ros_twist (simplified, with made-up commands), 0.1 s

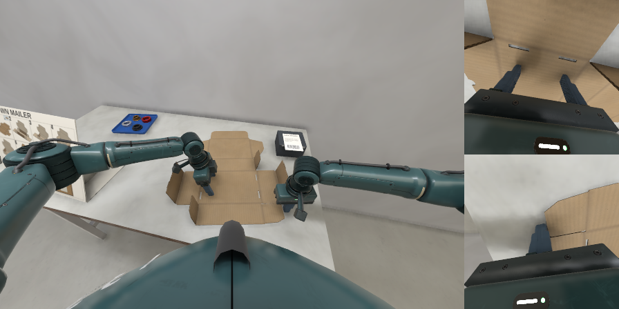R 360 -192 12, 0 -1 -100, -1 100 -1, 0. L 463 81 16, 0 -20 -98, 100 1 0, 79. Base. Head 0 45. Camera 107 -1 530, 71 0 -70, 0 -100 0

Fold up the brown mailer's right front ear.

right_twist: {linear: {x: 0.003, y: 0.021, z: 0.030}, angular: {x: 0.01, y: 0.05, z: -0.02}}
right_gripper: {position: 0.000}
left_twist: {linear: {x: 0.000, y: 0.000, z: 0.000}, angular: {x: 0.00, y: 0.00, z: 0.00}}
left_gripper: {position: 0.079}
cmd_vel: {linear: {x: 0.000, y: 0.000}, angular: {z: 0.00}}
head: {pan: 0.00, tilt: 0.00}
